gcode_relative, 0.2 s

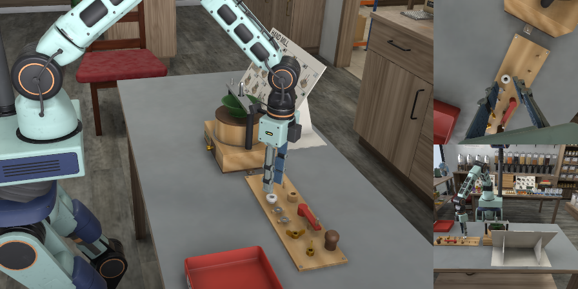R 548 -156 876, 0 1 -100, 77 64 0, 40. Base. Camera 141 -1052 1521, 24 84 -49, 96 -27 2

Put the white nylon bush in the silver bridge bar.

G91 G1 X0.2 Y0.2 Z-6.4
